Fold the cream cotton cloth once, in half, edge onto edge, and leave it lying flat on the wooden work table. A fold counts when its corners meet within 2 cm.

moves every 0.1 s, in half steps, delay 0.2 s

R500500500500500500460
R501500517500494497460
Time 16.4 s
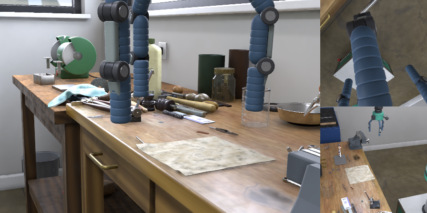C510 R502517344500600500543500410128e411363382

R502502547503484495460
R502502578505476491500
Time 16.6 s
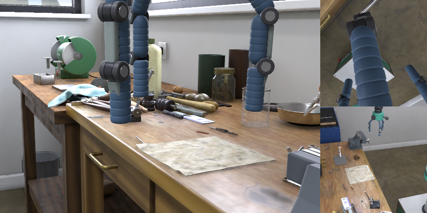C510 R503518345501600500544500410128e411362382

R503506596506470488460
R501508607507468487460
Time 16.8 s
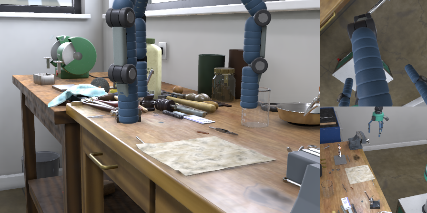C510 R503518353503600502552500415106e409361385

R503510608507468487460
R503510608509470485460
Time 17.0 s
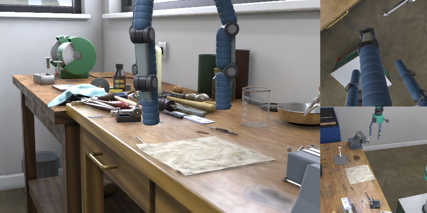C510 R503519363508600504561498421083e407360389

R503512608509472485468
R503514608510476484500
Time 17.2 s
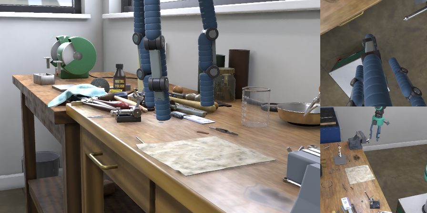C510 R504520375512599507570497428043e405359393

R503514608510478484500
R500516608510482484500
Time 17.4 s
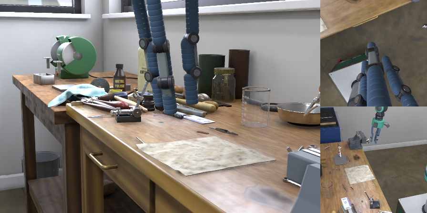C510 R504521386516598511576494435030e403359396

R503516608510484484500
R503518608511488486500
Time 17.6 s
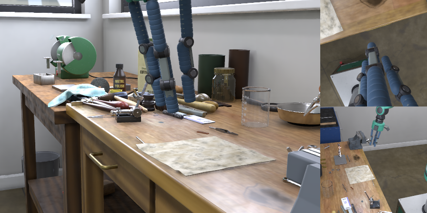C510 R504523397521597515580492440030e402359399

R503518608511492486500
R503518608512496483500
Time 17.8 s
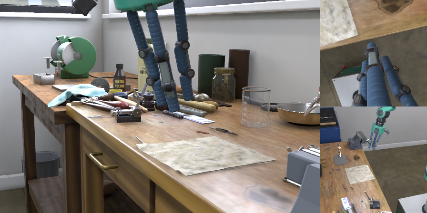C510 R505525408525595519582490443030e401360402

R501520607515498480500
R500522605515498480500
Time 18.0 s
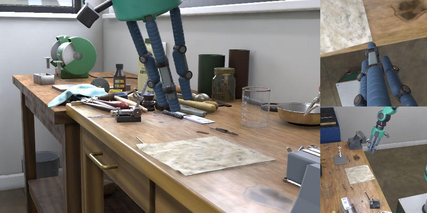C510 R505527420530593522582487444030e400362406

R500522602514500479500
R502524601511502478500
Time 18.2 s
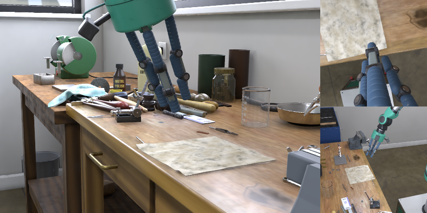C510 R505530431536590526581484444030e397365409

R500526602509502480500
R503530603505500483500
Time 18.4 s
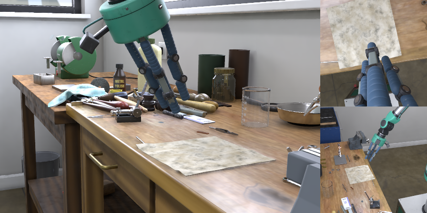C510 R506532441542586529580480443030e392371412

R502534601497500487500e484554534
R503536593494500489500
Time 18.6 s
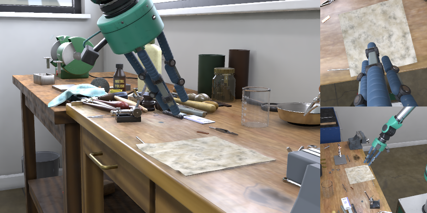C510 R506535452547583530578476443030e388378414

R501536581492500493500
R501522556493500495500
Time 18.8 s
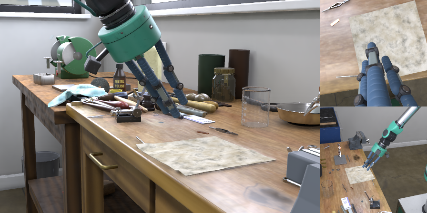C510 R506540462550582527577472443030e389382419

R503512529
hold
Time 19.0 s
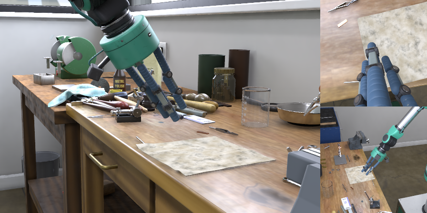C510 R506542468551582524577469444030e391384422

hold
hold
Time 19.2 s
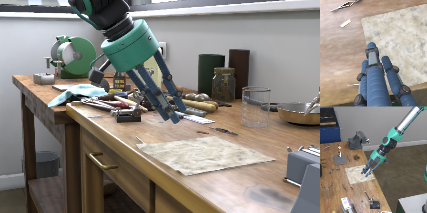C510 R506543469552582524577468444030e391385423

R512526511
R522552521
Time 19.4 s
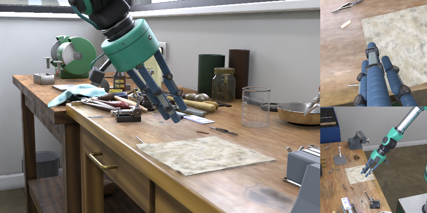C510 R507543469552582524577468444030e390385422

R524556520
R513538510
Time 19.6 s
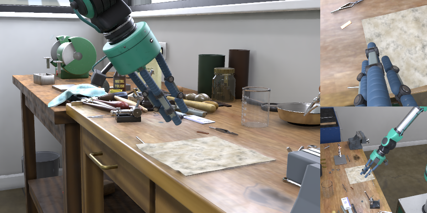C510 R509548471551582524577468444030e393390424

R507522502
R503516500
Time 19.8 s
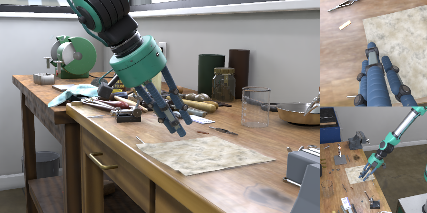C510 R511552472551582524577468444030e395394425

R500506500
R500506500
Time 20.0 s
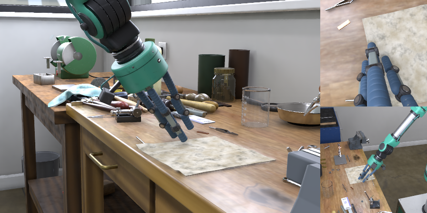C510 R511554472552582524577468444030e395396425

hold
R499502498
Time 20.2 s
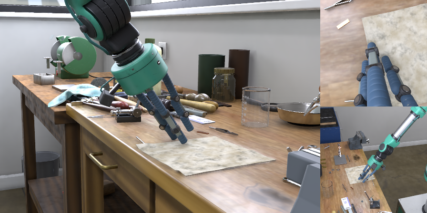C510 R511555473552582525577468444030e395397425

hold
hold
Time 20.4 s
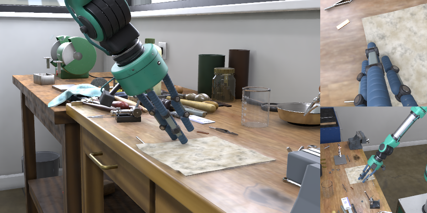C510 R511555472552582525577468444030e395397425

R500504500
R500506500
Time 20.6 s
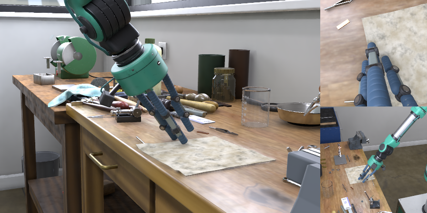C510 R511555472552582525577468444030e395397425

R500508500
R500510500
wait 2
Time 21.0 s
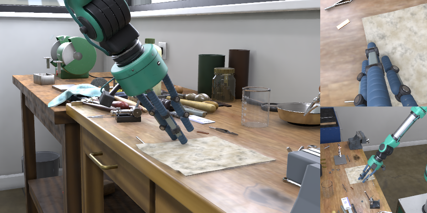C510 R511555473552582525577469444030e395397425

R500510500500500500470
hold
hold
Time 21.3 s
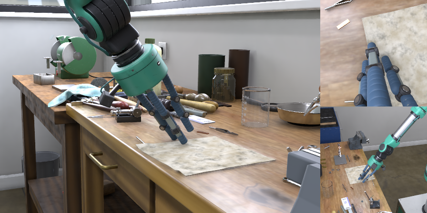C510 R511555473552582525577469444030e395398424

hold
hold
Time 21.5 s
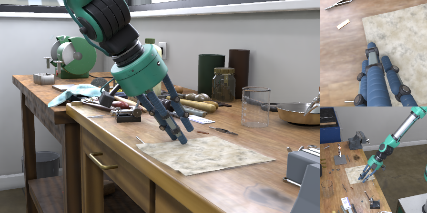C510 R511555473552582525577469444027e395398424

hold
hold
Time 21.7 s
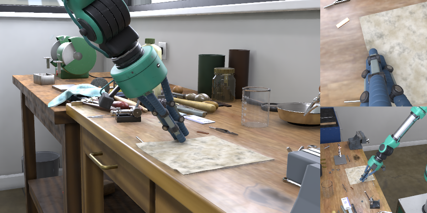C510 R511556473552582525577469444004e395399424

hold
hold
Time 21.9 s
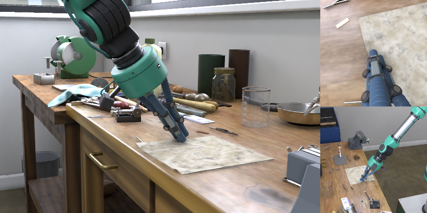C510 R511556473552582525577469444003e395399424

R500496497509500505500
R501492494519500511500
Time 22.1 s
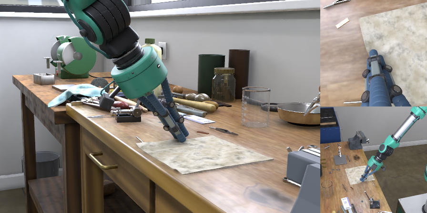C510 R511556473552582525577468444003e395399424

R502490493528500516500
R501490494532500518500
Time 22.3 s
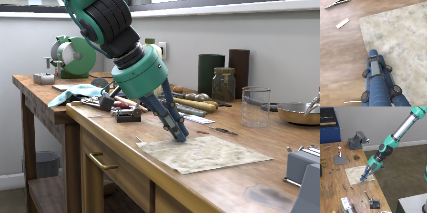C510 R511555472549582530578475442003e395399423

R502490493535500518500
R502490493535500518500
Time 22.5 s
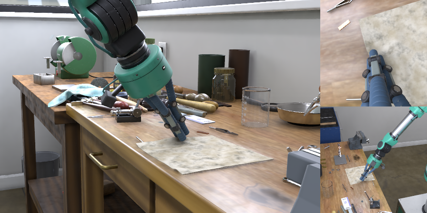C510 R511554471544581539579486440003e397399420

R503490495536498520500
R502490493536498520500
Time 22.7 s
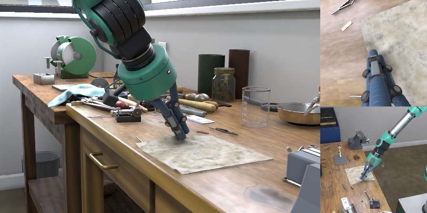C510 R511553471539578549579499439003e399400417

R502490493535500518500
R501490494532500518500
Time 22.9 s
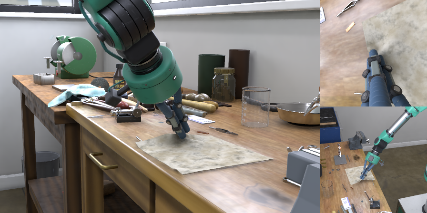C510 R511552470533574559579512440003e403402415

R502492496522500511500
hold
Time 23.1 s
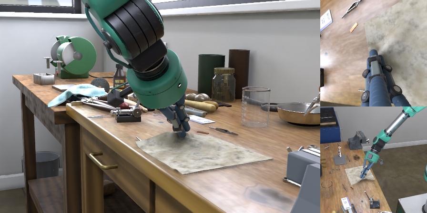C510 R511551470529568567578524442003e407404412

hold
hold
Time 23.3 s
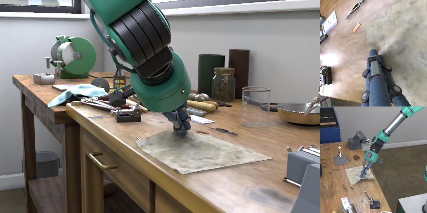C510 R511551469528566570577528443003e408405412

hold
hold
hold
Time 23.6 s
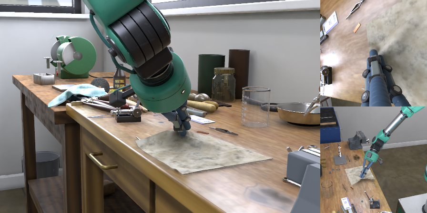C510 R512551469528566570577528443003e408405412

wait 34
R500500497509500505500
R502498496519500511500
R503500495527498514500
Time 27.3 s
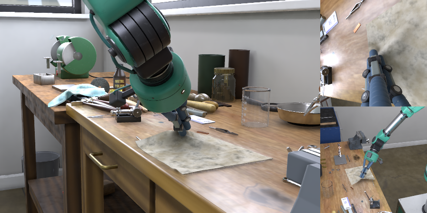C510 R511551469528566570577528443003e409406411

R504498492531498516500
R506498488535500518500
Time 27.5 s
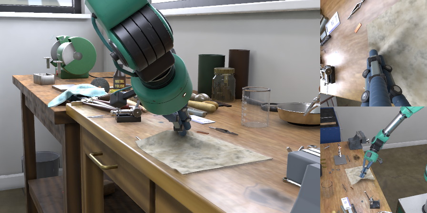C510 R512551469525562575576536445003e413408409

R511496481535500518500
R515494475531500516500
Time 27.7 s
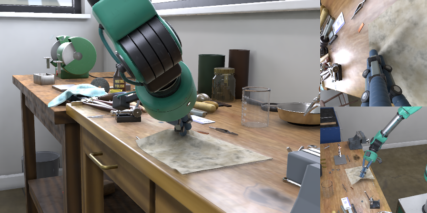C510 R512551468521554581573546450003e418412407

R521492462527500514500
R527494450518502509500
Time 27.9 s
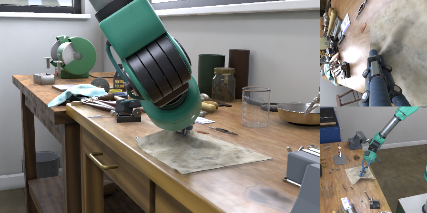C510 R513550466517545587570557457003e423417403

R532496441
R532496438499500498500
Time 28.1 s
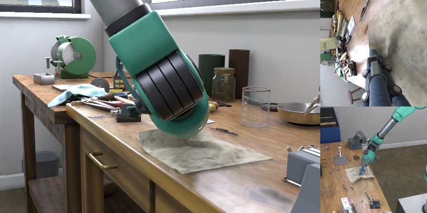C510 R516550461515538591567564462003e427421400

R535498438492500493500
R535504438482500491500
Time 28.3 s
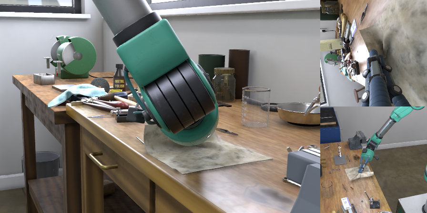C510 R519549455516537592567565463003e429422396

R535508438477500488500
R535510438470500485500
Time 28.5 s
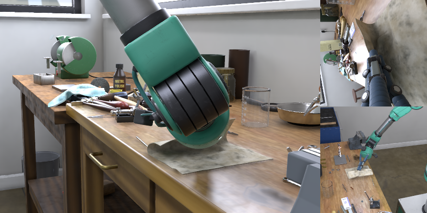C510 R523549448516540590568561461003e429422394

R532514441469502484500
R527512450472502487500
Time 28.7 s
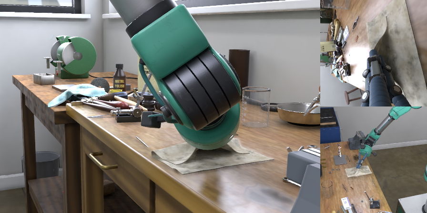C510 R526550442518546587571555456003e429420392

R520514464477500490500
R512510480487500493500
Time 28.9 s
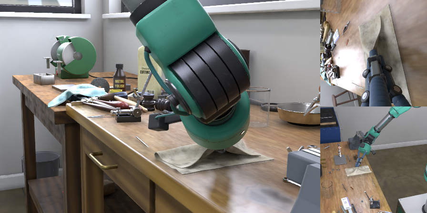C510 R530552436522554581574545450003e428418392

hold
Re508482501
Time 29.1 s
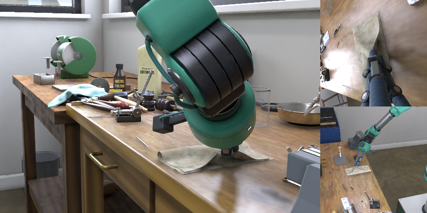C510 R532553432523559577575540447003e427417392

Re511482501
hold
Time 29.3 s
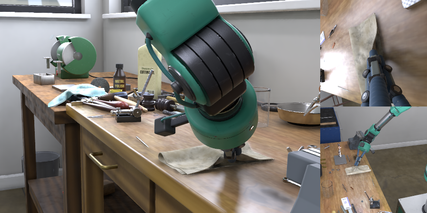C510 R532553432524559577575538447003e427417392

hold
hold
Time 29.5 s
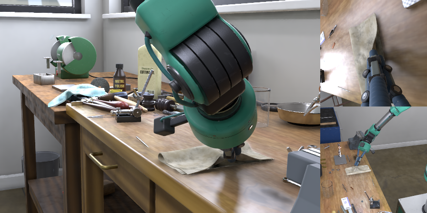C510 R532553432524560577575538447003e428416392

hold
hold
hold
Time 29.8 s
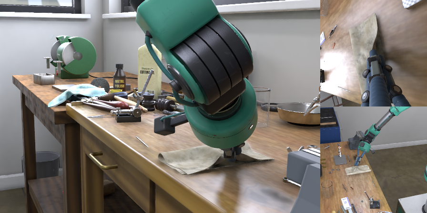C510 R532553432524560577575538447003e428416392

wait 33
R499500498500500500515
hold
hold
hold
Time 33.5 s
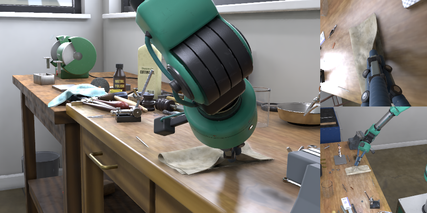C510 R532553432524560577575538447003e428416392

hold
hold
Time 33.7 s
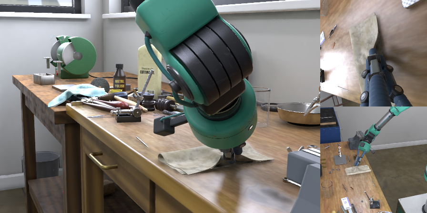C510 R532553432524560577575538447018e428416392

R500498500
R499496496
R497490487496500498500
